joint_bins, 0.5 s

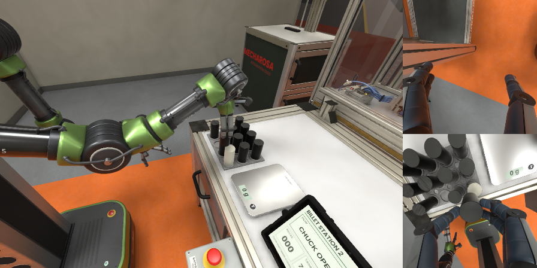R joints -8 56 59 35 -94 120, 768 -68 920, 7 -2 -100, -25 -97 1, 32, tips 0 -24 145, 12 25 147, -12 25 146. L joints -4 -1 96 3 -109 4, 491 184 596, 43 -3 -90, -90 -1 -43, 126, tips 0 75 145, 12 -74 147, -12 -74 147. Torso joints 469. Camera 548 -544 1328, 20 75 -63, 96 -27 -2

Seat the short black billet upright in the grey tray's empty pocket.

108 132 120 83 166 199 35 128 128 128 128 128 128 128 128 128 128 128 128 128 128 128 255 128 128 128 128 128 128 128 128 128 128
